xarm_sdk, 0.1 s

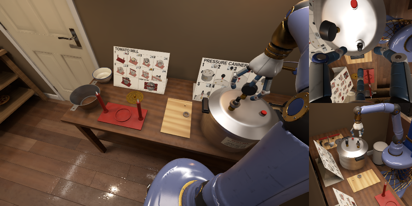R 453 -112 372, 1 1 -100, -77 63 0, 74, tips 0 -45 147, 39 22 147, -39 22 147. Base. Camera 14 168 734, 62 14 -78, 22 -98 0
arm.set_servo_cartesian([453.2, -111.7, 372.4, 179.8, 0.7, -129.2])
arm.set_gripper_position(442)
arm.move_thumb(0.0, -45.2, 147.1)
arm.move_index(38.8, 22.2, 146.6)
arm.move_middle(-38.8, 22.5, 146.8)
base.move(0.0, 0.0, 0.0)

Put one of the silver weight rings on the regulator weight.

arm.set_servo_cartesian([440.0, -109.0, 399.9, 179.6, 0.7, -129.2])
arm.set_gripper_position(447)
arm.move_thumb(0.0, -45.4, 147.1)
arm.move_index(39.2, 22.4, 146.6)
arm.move_middle(-39.2, 22.6, 146.9)
base.move(0.0, -0.1, 0.0)
